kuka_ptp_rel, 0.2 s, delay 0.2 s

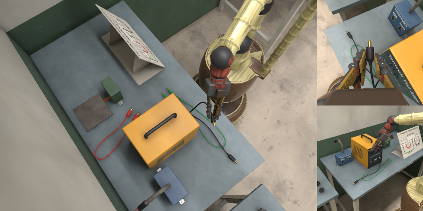R joints -9 -27 30 101 19 51 -52, 496 147 1087, 38 32 -87, 77 -63 10, 19. Torso joints 41. Base. Camera 883 223 2136, -23 -25 -94, -66 75 -4

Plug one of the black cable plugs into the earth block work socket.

PTP_REL {A1 5.88, A2 -2.48, A3 -1.36, A4 0.51, A5 1.24, A6 2.71, A7 -2.67}
GRIP(0.5)
